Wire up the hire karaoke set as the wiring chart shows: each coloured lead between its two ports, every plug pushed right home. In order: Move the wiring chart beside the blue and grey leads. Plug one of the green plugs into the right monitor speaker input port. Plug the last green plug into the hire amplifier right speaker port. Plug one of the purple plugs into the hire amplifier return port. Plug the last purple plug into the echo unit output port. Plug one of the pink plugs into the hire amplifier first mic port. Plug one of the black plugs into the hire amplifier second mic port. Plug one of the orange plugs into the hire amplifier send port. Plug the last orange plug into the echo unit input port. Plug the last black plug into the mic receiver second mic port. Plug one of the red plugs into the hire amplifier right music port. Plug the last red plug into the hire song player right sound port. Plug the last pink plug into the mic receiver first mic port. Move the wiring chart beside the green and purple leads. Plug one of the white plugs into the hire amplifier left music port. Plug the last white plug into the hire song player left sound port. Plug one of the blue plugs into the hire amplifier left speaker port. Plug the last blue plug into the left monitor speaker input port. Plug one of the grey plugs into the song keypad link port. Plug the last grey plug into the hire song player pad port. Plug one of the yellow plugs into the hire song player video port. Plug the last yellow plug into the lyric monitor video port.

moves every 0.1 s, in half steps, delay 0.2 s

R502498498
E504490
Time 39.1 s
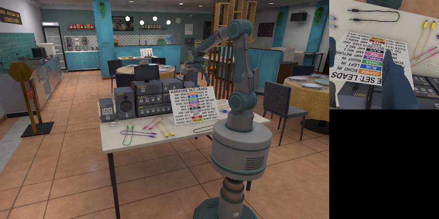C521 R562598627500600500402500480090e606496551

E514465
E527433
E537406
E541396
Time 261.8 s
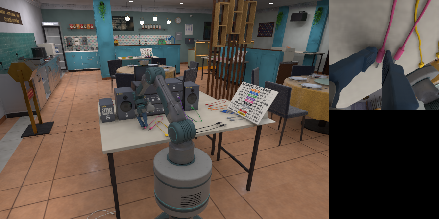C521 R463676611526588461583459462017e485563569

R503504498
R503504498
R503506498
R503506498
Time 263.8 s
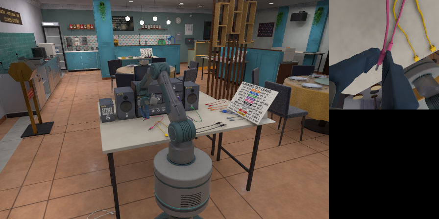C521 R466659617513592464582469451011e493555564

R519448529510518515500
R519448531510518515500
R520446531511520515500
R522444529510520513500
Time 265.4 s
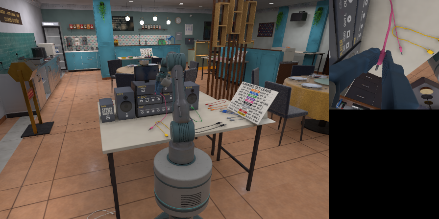C521 R486615641471596498542511410011e516540549

R529446523508522506500
R528442520508522506500
R526440515508522508500
R524438509508522507500
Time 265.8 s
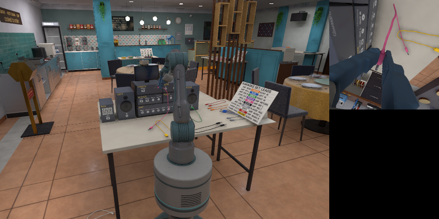C521 R492605647467594509527518405011e520539547

R521438505506522506500
R518436503507522504500
R518438503507522506500
R518438500505522505500
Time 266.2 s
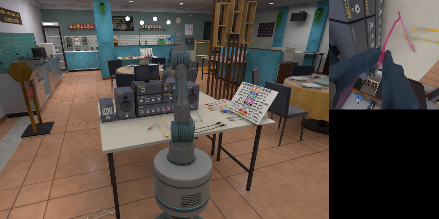C521 R497592649464591519510524404011e522537542

R518436500505522505500
R516434501505520505500
R514440500505518505500
R514448499506518505500
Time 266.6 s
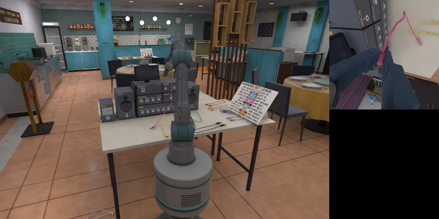C521 R501579650465589528494528404011e523535538

R512460499504514504500
R508472498504508502500
R504486500502504500500
hold
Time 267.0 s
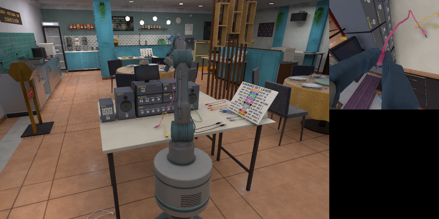C521 R504569650465587535482530406011e524534535

hold
hold
hold
hold
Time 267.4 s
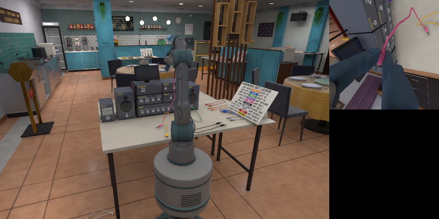C521 R504569651466587536481531407011e524534535

R498498496
R496498496
hold
hold
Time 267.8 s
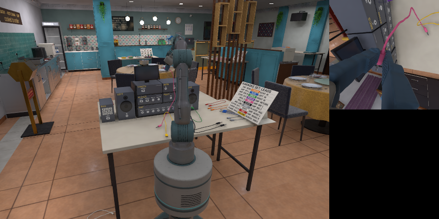C521 R504569650466587536481531407011e524534535

hold
hold
R496486494500502502500
R490476492500506502500
R486466490500508502500
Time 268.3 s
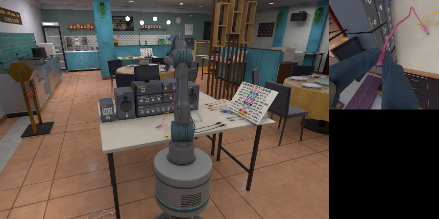C521 R504569650466587536481531407011e524534535

R484460488498510502500
R484456489498510502500
R485456489498510502500
R487454489498510504500
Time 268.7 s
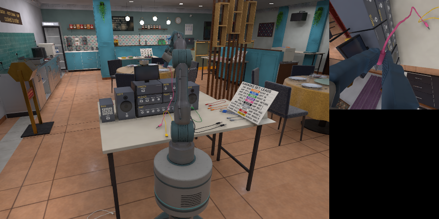C521 R501562649467587537474530408011e523534534

R489454487498512504500
R488456485498512502500
R488456486496510503500
R487458486496510503500
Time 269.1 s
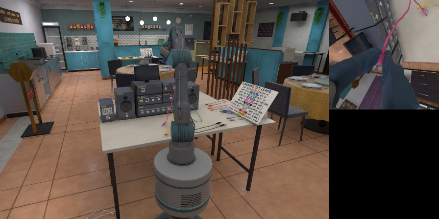C521 R498553647468587539466528410011e522534535

R487460486496510503500
R486456483495510503500
R487454483495510503500
R489458484495510504500
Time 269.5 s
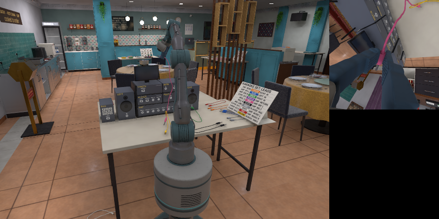C521 R495544644470587539459525412011e521535537

R489460485494510502500
R489462485494508502500
R488468485494506502500
R491476488497506503500
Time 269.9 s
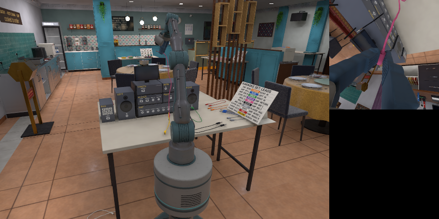C521 R493535641471588537452520415011e519537543

R496482491
R499488492
hold
hold
